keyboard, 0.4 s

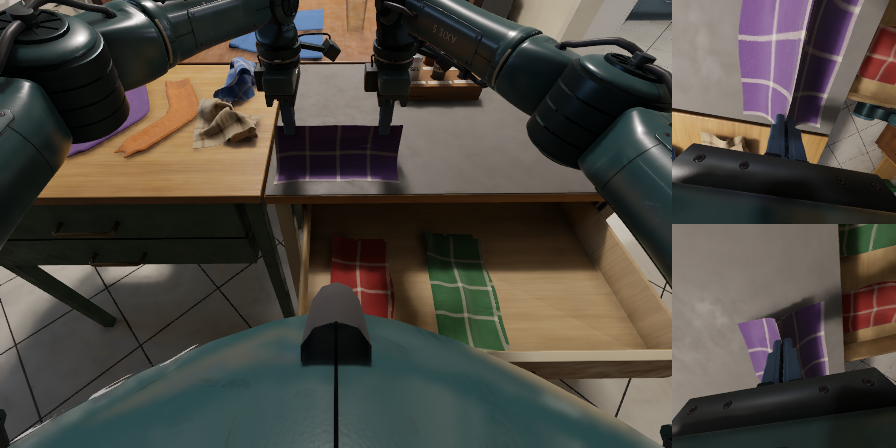R 94 354 517, 0 100 0, -1 0 -100, 2. L -90 354 518, 0 100 -1, -2 -1 -100, 2. Base. Head 0 52. Camera 1180, 0 79 62, 100 0 0

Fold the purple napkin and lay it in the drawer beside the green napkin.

R> r33 s18 L> r33 s18
